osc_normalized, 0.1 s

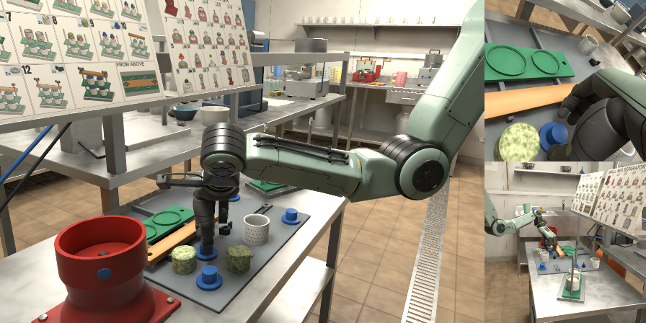R 614 79 51, 0 0 -100, 34 -94 0, 43, tips 20 25 149, 30 87 150, 8 87 150, -13 49 79. Base. Camera 424 715 442, 17 -93 -31, -98 -19 4

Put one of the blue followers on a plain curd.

[0.000, 0.001, -0.022, 0.000, 0.000, 0.000, 0.56, 0.000, 0.024, 0.000, 0.000, -0.020, 0.000, 0.000, -0.023, 0.000, 0.000, 0.000, 0.000, 0.000, 0.000, 0.000]
